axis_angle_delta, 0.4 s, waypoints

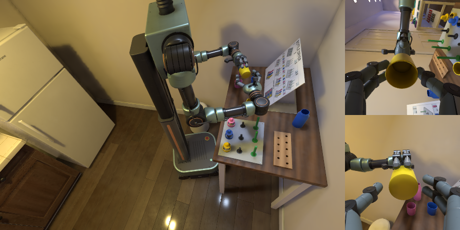R 404 -17 300, 0 100 0, 100 0 0, 71, tips 0 -45 146, 12 44 146, -12 44 146. L 405 25 301, 0 -100 0, 0 0 -100, 45, tips 0 31 145, 12 -31 147, -12 -31 147. Base. Camera 111 -768 994, -16 62 -77, 97 -4 -23

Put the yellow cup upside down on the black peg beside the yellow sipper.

right position: 0.0 0.4 0.0; rotation: -0.98 -0.17 -0.11 0.1; gripper: 6.4; thumb: 0.0 0.5 0.0; index: 0.0 -0.5 0.0; middle: 0.0 -0.5 0.0
left position: 0.0 0.0 0.0; gripper: 3.1; thumb: 0.0 -1.3 -0.3; index: 0.0 0.9 -0.2; middle: 0.0 1.1 -0.2
base: 0.0 0.0 0.0
